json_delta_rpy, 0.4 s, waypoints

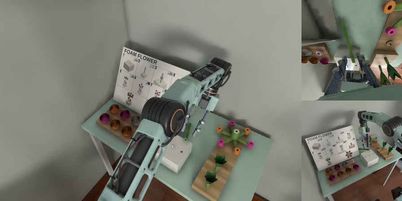R 574 39 107, -49 9 -87, 20 -96 -21, 38. Base. Camera 84 -157 842, 53 43 -73, 58 -81 -6

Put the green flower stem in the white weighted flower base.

{"arm": {"position": {"x": -1.8, "y": 8.3, "z": -41.3}, "rotation": {"roll": 0.0, "pitch": -0.2, "yaw": -0.2}, "grip": 0.21}, "base": {"forward": 0.1, "left": 0.1, "turn_left": 0.0}}
